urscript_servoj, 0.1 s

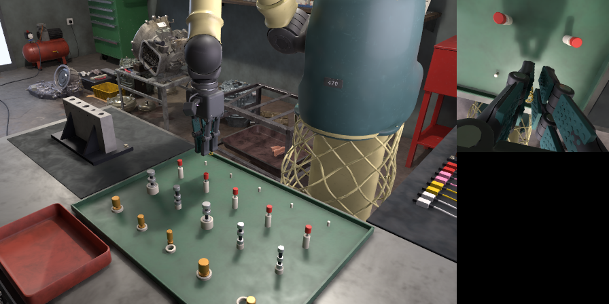R joints 147 11 15 117 -29 -36 41, 652 -162 88, 0 0 -100, -16 -99 0, 9. Torso joints 583. Camera 1322 344 522, -74 -48 -48, -55 84 0
servoj([2.5652, 0.1880, 0.2597, 2.0399, -0.5123, -0.6342, 0.7136])
rq_move(234)
set_torso([0.583])

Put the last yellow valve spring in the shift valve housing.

servoj([2.5737, 0.2357, 0.2312, 2.0245, -0.5358, -0.6619, 0.6787])
rq_move(240)
set_torso([0.582])
